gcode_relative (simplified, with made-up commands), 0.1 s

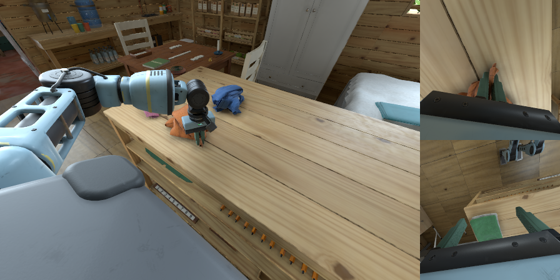R 324 -379 1147, 0 0 -100, 0 100 0, 110. L 515 357 834, 0 0 -100, -85 53 0, 8. Base. Head 38 45. Camera 187 50 1289, 56 43 -71, 61 -79 0

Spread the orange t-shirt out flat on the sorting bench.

T2 G91 G1 X1.6 Y2.6 Z8.6 A0.0 B0.0 C0.0 S6.9
